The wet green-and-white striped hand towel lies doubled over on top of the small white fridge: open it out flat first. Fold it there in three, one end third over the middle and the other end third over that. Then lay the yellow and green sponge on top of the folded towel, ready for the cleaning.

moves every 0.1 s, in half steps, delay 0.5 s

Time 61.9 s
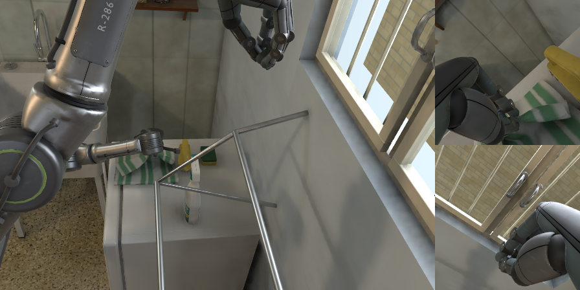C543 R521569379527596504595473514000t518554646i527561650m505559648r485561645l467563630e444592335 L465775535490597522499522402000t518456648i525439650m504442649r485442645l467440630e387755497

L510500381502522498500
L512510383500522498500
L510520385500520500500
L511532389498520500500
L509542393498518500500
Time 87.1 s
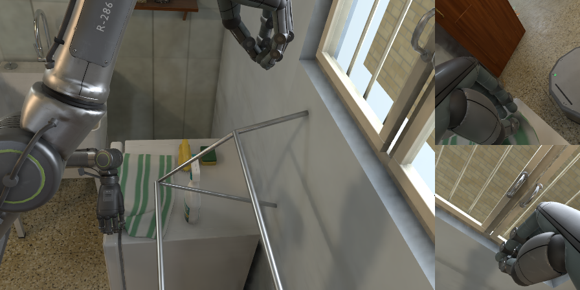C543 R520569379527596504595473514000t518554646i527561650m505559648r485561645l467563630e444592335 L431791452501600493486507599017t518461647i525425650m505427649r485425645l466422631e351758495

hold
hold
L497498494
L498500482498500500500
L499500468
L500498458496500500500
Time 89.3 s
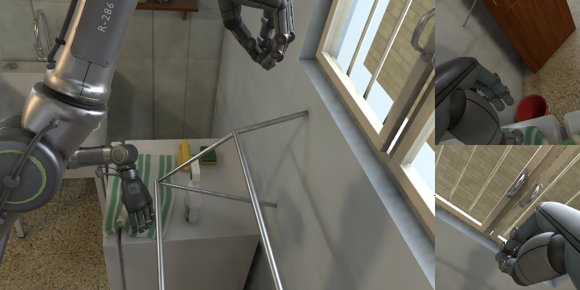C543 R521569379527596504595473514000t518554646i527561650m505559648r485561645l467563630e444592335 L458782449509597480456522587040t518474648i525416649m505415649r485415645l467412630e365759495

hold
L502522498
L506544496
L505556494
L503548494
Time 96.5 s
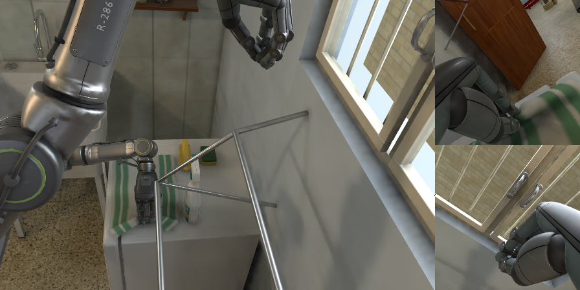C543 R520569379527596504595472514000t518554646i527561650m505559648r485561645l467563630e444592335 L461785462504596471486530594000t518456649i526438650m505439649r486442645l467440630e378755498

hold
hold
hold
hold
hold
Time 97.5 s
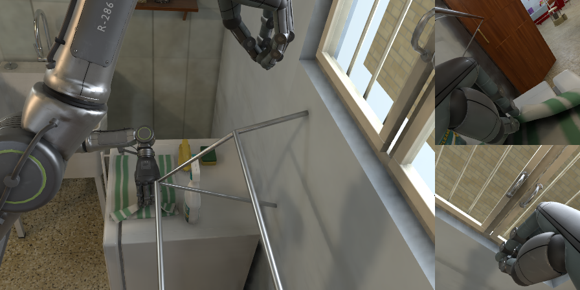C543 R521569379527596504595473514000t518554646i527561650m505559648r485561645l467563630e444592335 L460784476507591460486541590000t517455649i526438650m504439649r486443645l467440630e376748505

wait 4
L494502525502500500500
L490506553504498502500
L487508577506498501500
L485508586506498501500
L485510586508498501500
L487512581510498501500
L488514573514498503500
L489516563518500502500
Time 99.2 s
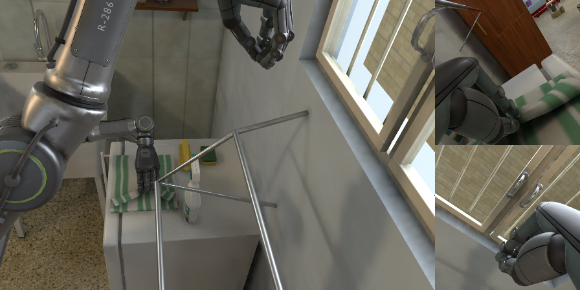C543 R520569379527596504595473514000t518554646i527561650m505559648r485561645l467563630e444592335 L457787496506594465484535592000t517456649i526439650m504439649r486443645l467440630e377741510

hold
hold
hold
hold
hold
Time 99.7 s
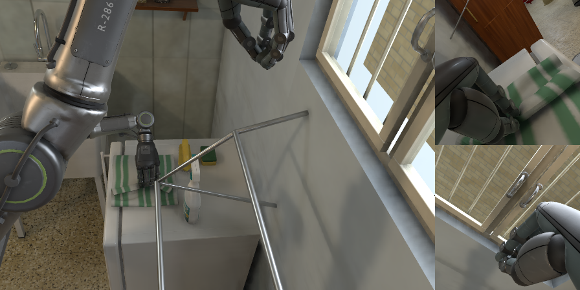C543 R521569379527596504595473514000t518554646i527561650m505559648r485561645l467563630e444592335 L455791506505597475483525595000t517456649i526439650m504440649r486443645l467440630e378739511

L500498496508500501500t504466486i497518493m501506497
L499498492516500503500t503479492i498506498m501497499r499491501l499493501
L499498490524500504500t501506499i500484502m501480501r498476502l497481502
L499498488526500504500t502523500i501470500m501469501r499467501l499468500
L499498488526500504500t502528499i500469498m500473500r501477499l501473499
L499498488526500504500t501525499m500484499
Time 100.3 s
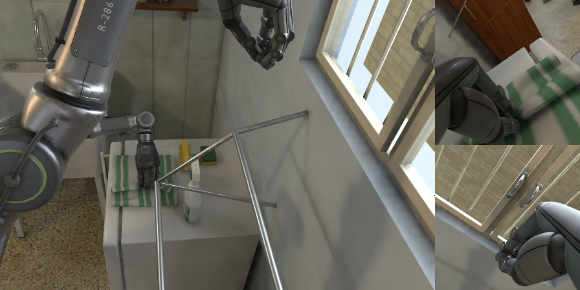C543 R521569379527596504595473514000t518554646i527561650m505559648r485561645l467563630e444592335 L455791506504597476483524595000t517456649i526439650m504440649r486443645l467440630e378739511

Lt500510500i500491498r501493499l502492499
Lt500502500i500498500l501496499
Li500501500
L498496500i500501500
L496496518
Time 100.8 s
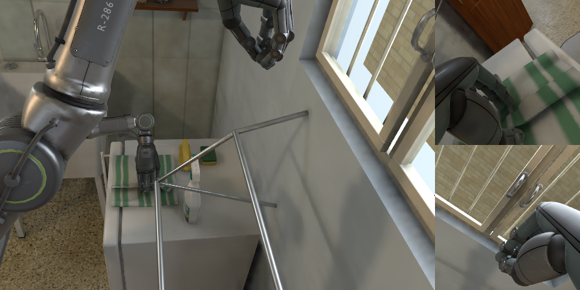C543 R520569379527596504595473514000t518554646i527561650m505559648r485561645l467563630e444592335 L455792505501600492483508598049t518477648i525411650m505409649r485411646l466409631e376740511

L491498541
L489498559
L488500567
L488500569502500500500
L486498567
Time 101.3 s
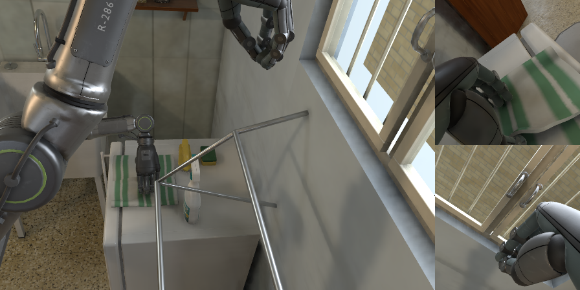C543 R521569379527596504595473514000t518554646i527561650m505559648r485561645l467563630e444592335 L455792505500600498482502598058t518482648i525406649m505406649r485406645l467404630e375740511

L485494563
L487488559502496500500
L490470545498482500500
L493450531496468498500
L496432518494458497500
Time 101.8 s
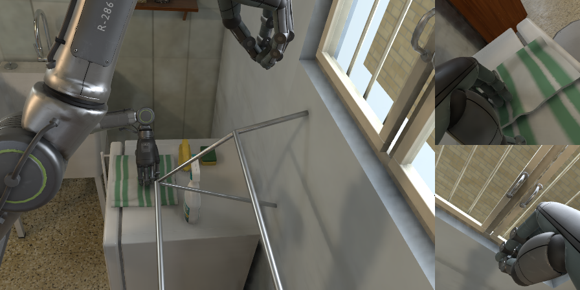C543 R520569379527596504595472514000t518554646i527561650m505559648r485561645l467563630e444592335 L454792517500600497482503598058t518482648i525406649m505406649r485406645l467404630e377736513

L495428512494456497500
L497444506494468497500
L498468502496482498500
L498488498
hold
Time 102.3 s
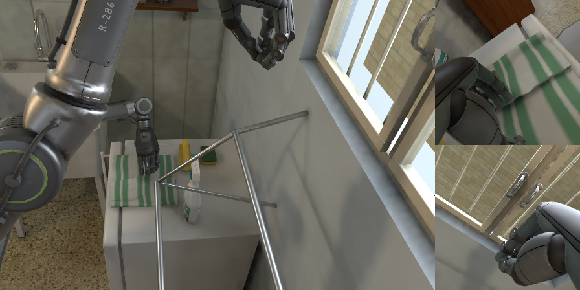C543 R521569379527596504595473514000t518554646i527561650m505559648r485561645l467563630e444592335 L452788527501600496472504596058t518482648i525406649m505406649r485406645l467404630e377731517

hold
hold
hold
hold
L496494496
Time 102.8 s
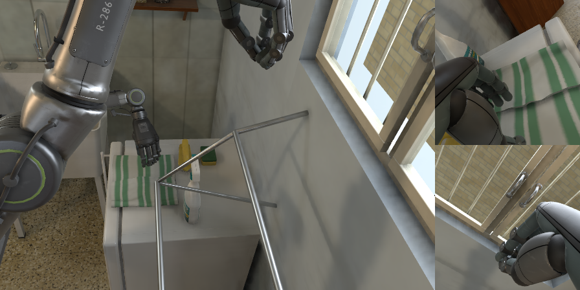C543 R520569379527596504595472514000t518554646i527561650m505559648r485561645l467563630e444592335 L452780529503600494456507590058t518482648i525407649m505406649r485406645l467404630e369723521

hold
hold
hold
hold
L498498500500484500500t500497500i500503500m500503500r500504500l500504500
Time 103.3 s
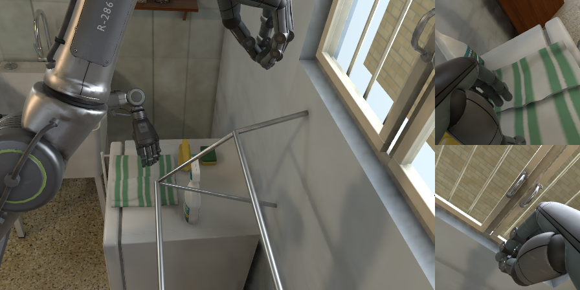C543 R520569379527596504595472514000t518554646i527561650m505559648r485561645l467563630e445592335 L452780529503600493456507590058t518482648i525407649m505406649r485406645l467404630e368723521

L498498504500468500500t500495500i500505500m500506500r500505500l500505500
L497500508502446500500m500504500r500505500l500505500
L497500512502432500500t500496500i500505500m500504500r500506500l500505500
L495500514502420500500t500496500i500505500m500504500l500504500
L495500516500414500500l500503500
L495500514500414498500t500501500i501500500m500499500
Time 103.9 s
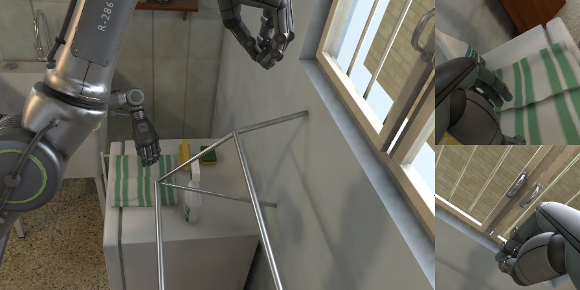C543 R521569379527596504595473514000t518554646i527561650m505559648r485561645l467563630e444592335 L452779529503600493453507588055t518481648i525408649m505408649r485407645l467406630e368723521

L497500512500418498500t500494499i500503499m500501500
L497500512502424498500t499500500i500501500
L499500510502432498500t500498500m500500501
L499498508502438498500t500491499i500505500m500502500
L497498508500442498500t500500501i500500501m500499500
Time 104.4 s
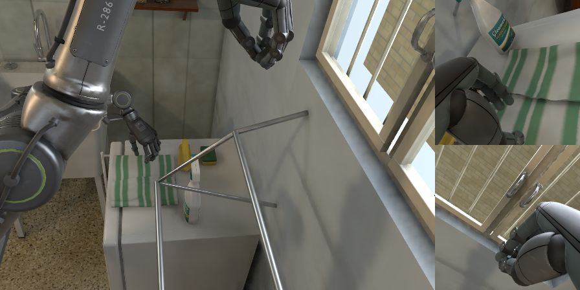C543 R520569379527596504595473514000t518554646i527561650m505559648r485561645l467563630e444592335 L452780532504600497417505555042t518475648i525415649m505415649r485414645l467412630e353716523

L497498506500442500500i500499500m500501500
L497498508500442500500t500505501
L499498508502442500500
L499498510502438500500i500499500
L499498510502436500500
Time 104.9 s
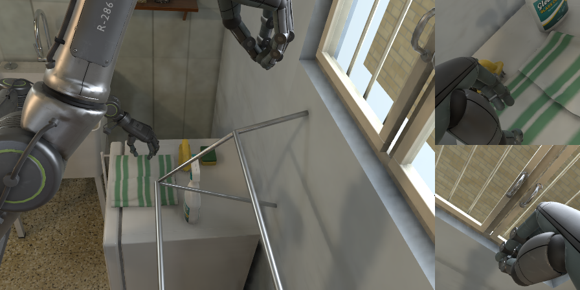C543 R520569379527596504595473514000t518554646i527561650m505559648r485561645l467563630e444592335 L451781535505600499400505509035t518469647i525419649m505415649r485414645l467412630e343710524

L499498512500428500500
L499498514500420500500
L499498516500414500500
L499498516502408500500
L497498516500408502500
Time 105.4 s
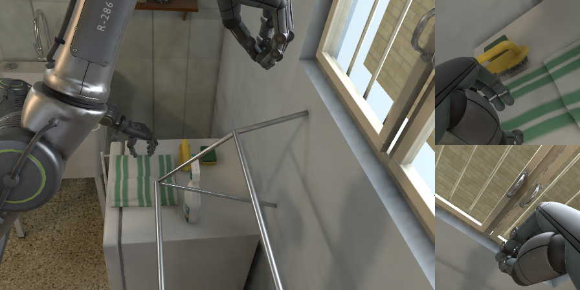C543 R520569379527596504595473514000t518554646i527561650m505559648r485561645l467563630e444592335 L451781537504600501405504468040t518473648i525416649m505415649r485414645l467412630e340710523

L497500516500406502500
L497500516500408502500
L497502516500410502500
L499500514500418502500
L499500510498432502500
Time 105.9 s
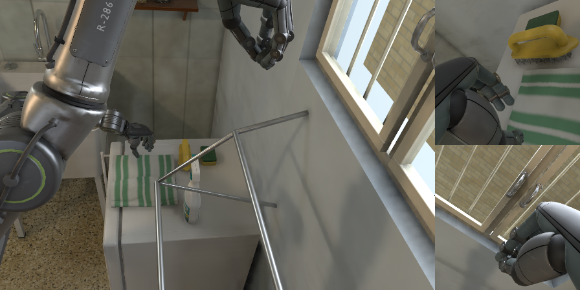C543 R520569379527596504595473514000t518554646i527561650m505559648r485561645l467563630e444592335 L451781541503600503437504423040t518473648i525416649m505415649r485414645l467412630e344721520

L498500504498450504500
L498500500498470504500
hold
hold
hold
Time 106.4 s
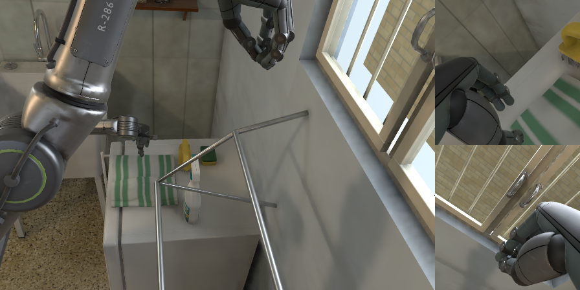C543 R521569379527596504595473514000t518554646i527561650m505559648r485561645l467563630e444592335 L451782545502600504493504400040t518473648i525416649m505415649r485414645l467412630e360736514

hold
hold
hold
hold
L500498500
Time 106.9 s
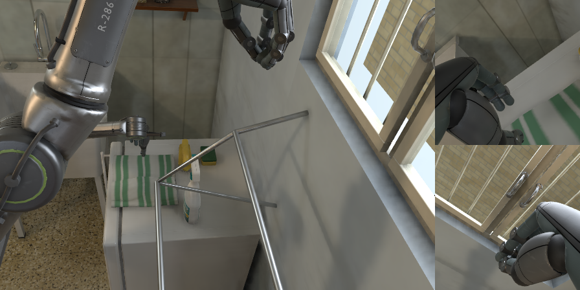C543 R521569379527596504595473514000t518554646i527561650m505559648r485561645l467563630e444592335 L451782546499600503511503401040t518473648i525416649m505415649r485414645l467412630e368740511

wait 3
L498522496
L498546496
L496558496
L496552498
L496540498
L496532498
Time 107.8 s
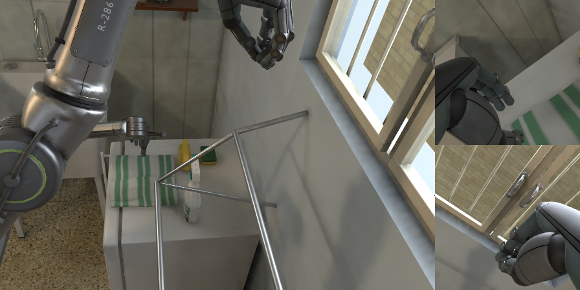C543 R521569379527596504595473514000t518554646i527561650m505559648r485561645l467563630e444592335 L451782546499600503511503401040t518473648i525416649m505415649r485414645l467412630e368740511

hold
L498508498
L498502498
hold
hold
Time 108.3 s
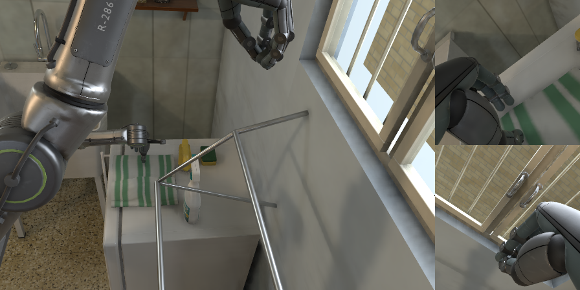C543 R521569379527596504595473514000t518554646i527561650m505559648r485561645l467563630e444592335 L451792546499600503511503401040t518473648i525416649m505415649r485414645l467412630e368746507

L498502496t500496500i500503500m500504500r500504500l500504500
L497502492t500495500i500505500m500505500r500506500l500505500
L499500490502500500500m500505500l500505500
L499500490t500495500i500505500m500505500r500506500l500505500
L499500490t500495500i500505500m500505500r500506500l500505500
L499500490t500495500i500505500m500505500r500506500l500505500
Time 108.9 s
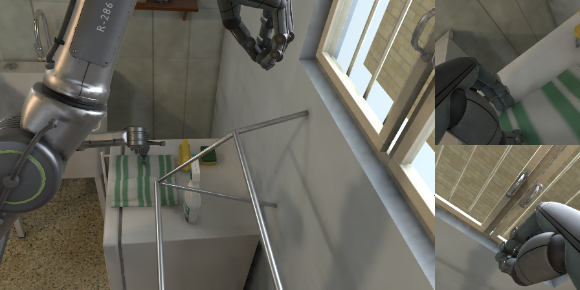C543 R520569379527596504595473514000t518554646i527561650m505559648r485561645l467563630e444592335 L451794546499600503511503401040t518473648i525416649m505415649r485415645l467412630e368747506

L499500490t500495500i500505500m500505500r500506499l500505500
L499500490t500495500i500505500m500505500r500506499l500505500
L499500488t500495500i500505500m500505500r500506500l500505500
L501500488t500495500i500505500m500505500l500505500
L501500488t500495500i500505500m500505500r500504500l500505500
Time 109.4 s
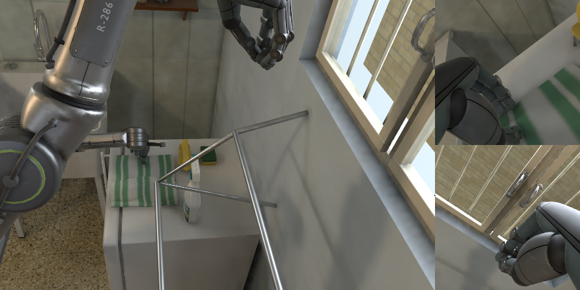C543 R520569379527596504595473514000t518554646i527561650m505559648r485561645l467563630e444592335 L451794544499600503510503401026t518467648i525423649m505423649r485424645l467421630e368748506

L501500490t500495500i500506500m500506500r500505500l500505500
L499502492t500495500i500506500m500506500r500505500l500505500
Lt501495500i500506500m500506500r500505500l500505500
Lt501494500i500507500m500506500r500505500l500505500
L497498494502500500500t501494499i500508498m500507499r500505500l501505500
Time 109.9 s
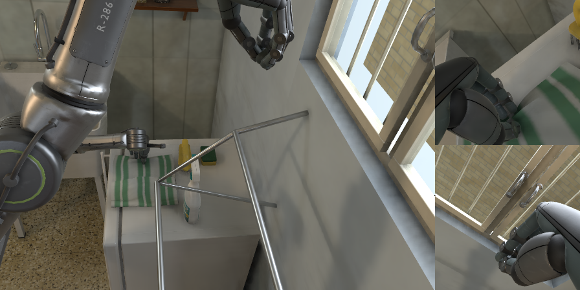C543 R520569379527596504595473514000t518554646i527561650m505559648r485561645l467563630e444592335 L451794543499600503511503401011t518460648i525431649m505431649r485432645l467428630e368749505

L500486482510500501500t501492498m500504498l501505500
L503472466520502502500t502479493i499512496m501507496
L506458451528504502500t503467487i498517493m501510495
L507450445530504503500t504464485i497518492m501510495
L505450443532504503500
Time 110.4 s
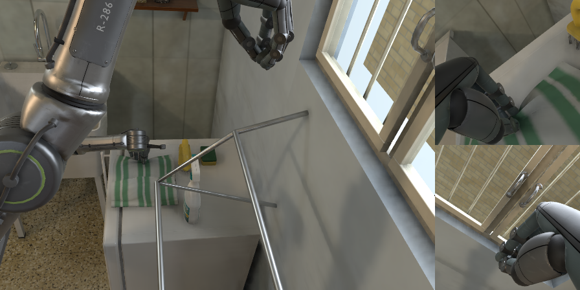C543 R520569379527596504595472514000t518554646i527561650m505559648r485561645l467563630e444592335 L452794542499600503510504401001t517456649i525437651m505437651r485440645l467436630e369750504

L505454441530504503500
L505464435528504502500i493518492
L506474429522506502500
L508484423518506500500
L510490423514506501500i491517493
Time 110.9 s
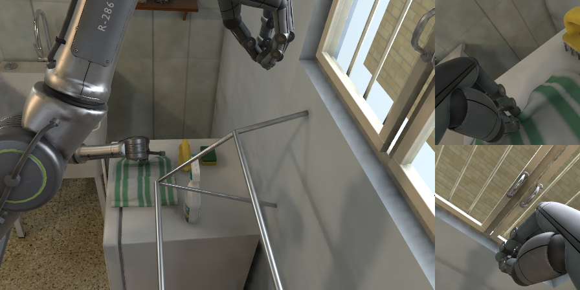C543 R521569379527596504595473514000t518554646i527561650m505559648r485561645l467563630e444592335 L453788536498598518508518402000t520454649i530439650m505441650r485442645l468440630e370756499

L507494441510504501500
hold
Li493518492
hold
L498498498i496519492
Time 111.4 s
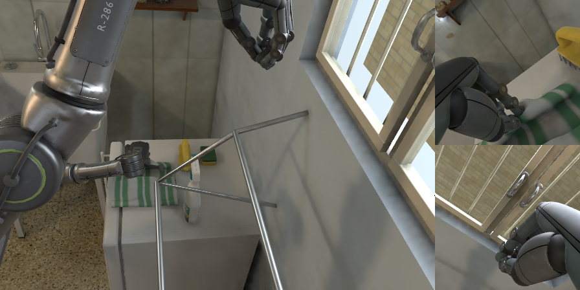C543 R520569379527596504595473514000t518554646i527561650m505559648r485561645l467563630e444592335 L454782523498594534505534406000t520453649i533440650m505441650r485442645l468440630e374767484

Li501521491
hold
hold
Li494519492m501512494
Li493517493
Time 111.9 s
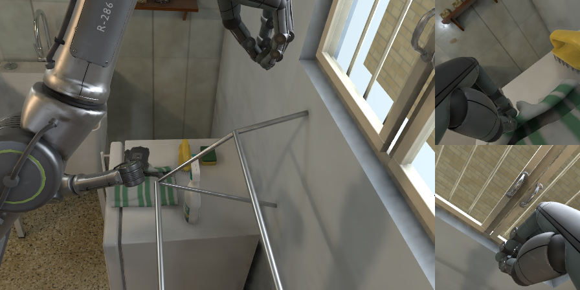C543 R520569379527596504595473514000t518554646i527561650m505559648r485561645l467563630e444592336 L455782518498593537503537407000t514452648i521437650m504438650r485442645l468440630e376773475

hold
Li492514494
Li495516493
hold
L499500494
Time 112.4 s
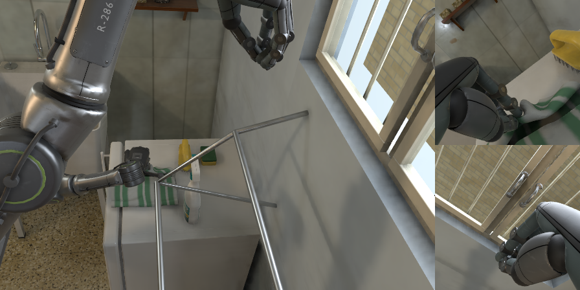C543 R520569379527596504595473514000t518554646i527561650m505559648r485561645l467563630e444592335 L455782518498593537503537407000t516452648i532442649m504438651r485442645l468440630e376773475

L504510476498500498500
L508520455496500498500
L509526441494500499500
L509526435492502501500
L509522435488502501500
L507518435486504499500
L507514435484504499500
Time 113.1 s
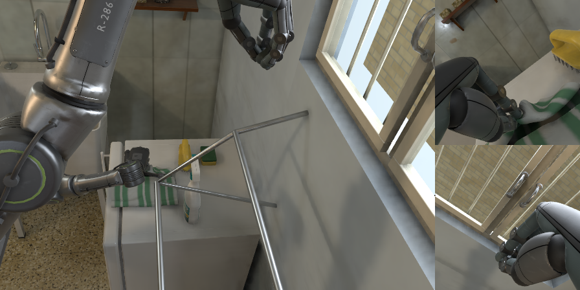C543 R520569379527596504595473514000t518554646i527561650m505559648r485561645l467563630e444592335 L455782517498593537503537407000t515452648i529442649m504438651r485442645l468440630e376773474

L507510437484506499500
L506506453
hold
hold
hold
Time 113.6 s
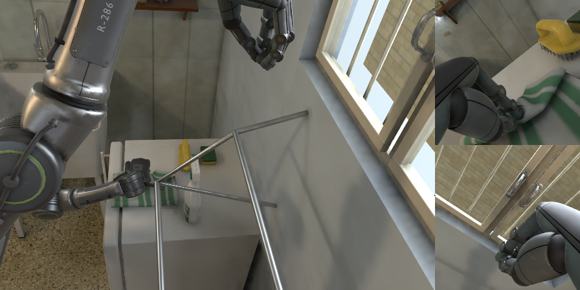C543 R521569379527596504595473514000t518554646i527561650m505559648r485561645l467563630e444592335 L457788505499595531502531405000t515452648i529442649m504438651r485442645l468440630e379779462

hold
hold
hold
L494496501494508501500t506473488i494513494m501509495r499498500l499498501
L490498503490516501500t504493496i496497500m500494498r499492500l497488502
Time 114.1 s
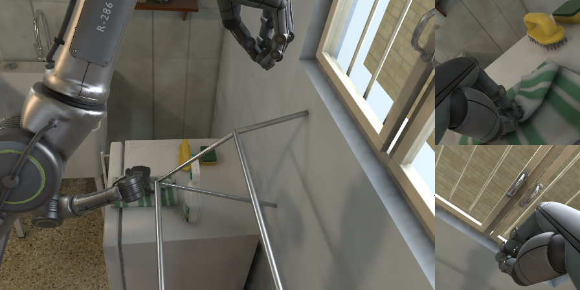C543 R520569379527596504595473514000t518554646i527561650m505559648r485561645l467563630e444592336 L458790497500597524500524403000t515452648i529442649m504438651r485442645l468440630e380780457

L486498505484524503500t503520501i498477502m501479500r499471501l498471501
L486500505482526504500t505526501i500468500m501473500r499467500l500469500
L487498507482528504500t504534501i498470499m501478499r501475500
L488498505482528502500t501518499i499482498m500486498r501488499l502490498
L488498505482528502500t500507499i499494499m500494499l501495499
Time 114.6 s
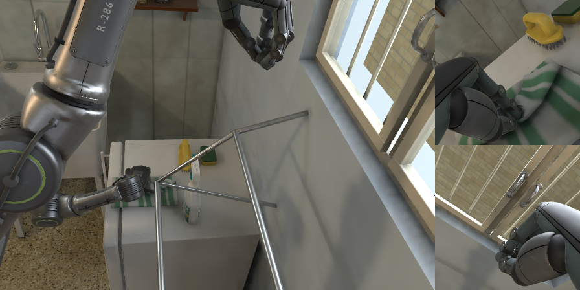C543 R521569379527596504595473514000t518554646i527561650m505559648r485561645l467563630e444592336 L458789497500597523498523403000t514452648i527441649m504437651r485442645l467439630e380780457

L488498505482528504500l501497499
L489498507482526504500i500501500
L488496505482526504500
L493498485488520501500m500501500
L499498462492514501500
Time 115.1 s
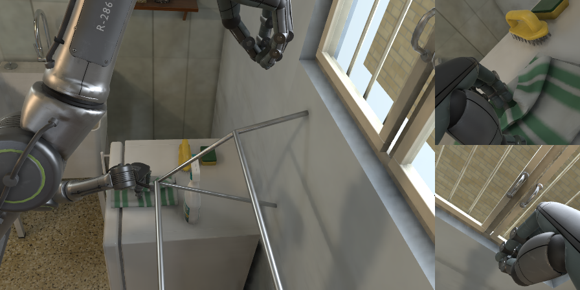C543 R520569379527596504595472514000t518554646i527561650m505559648r485561645l467563630e444592336 L456790498501599512480512403058t518483648i525406649m505408649r485407645l467406630e373776470

L507498441498510500500
L511498435
L513498435500506500500
L511500435500506500500
L509500437500506500500
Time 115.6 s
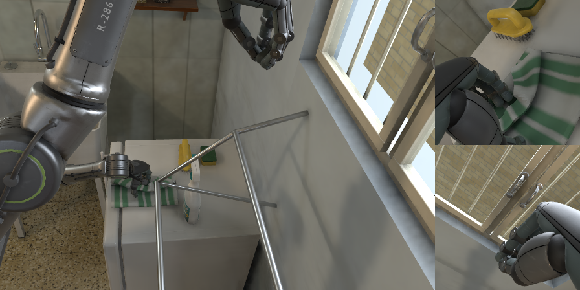C543 R520569379527596504595472514000t518554646i527561650m505559648r485561645l467563630e444592335 L454790498500600501463501407058t518482648i525406649m505406649r485406645l467404630e365769483

L505498437500508500500
L500484452504514498500
L495470470508522495500
L491458493511530493500
L489452513511536491500
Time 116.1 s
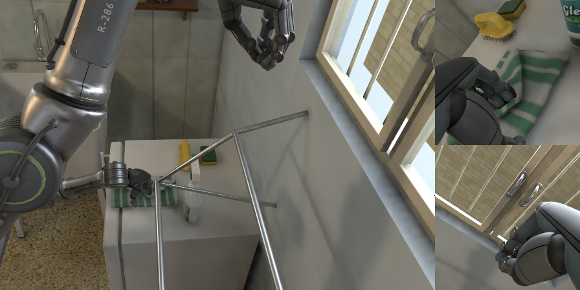C543 R521569379527596504595473514000t518554646i527561650m505559648r485561645l467563630e444592335 L457790485500600500459500409058t518483648i525406649m505407649r485406645l467404630e369776471

L487454537511536491500
L489458557509534491500
L490464577507532493500
L491468581505528494500
L493476561504520496500
